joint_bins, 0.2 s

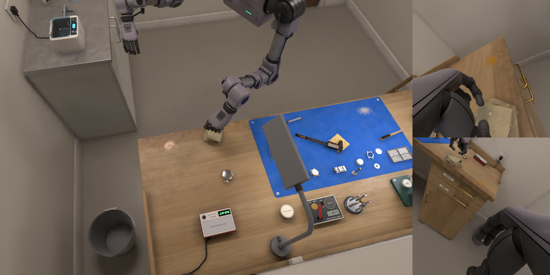R joints 12 40 113 69 -89 -35, 470 -340 141, 0 0 -100, 54 84 0, 44, tips 15 17 124, 23 76 125, 5 77 125, -13 76 121, -34 77 109. L joints 1 3 119 7 -82 -5, 466 266 68, 1 -1 -100, -99 13 -2, 13, tips 15 -26 109, 22 -63 109, 5 -45 64, -12 -42 58, -28 -40 52. Torso joints 520. Base. Camera 960 708 1178, -34 -34 -88, -74 67 2

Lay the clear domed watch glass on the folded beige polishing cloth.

128 128 128 128 128 128 116 128 128 128 128 128 128 128 128 128 128 128 128 128 128 128 123 128 120 128 141 127 0 128 128 128 128 128 128 128 128 128 128 128 128 128 128 128 128 128 128 128
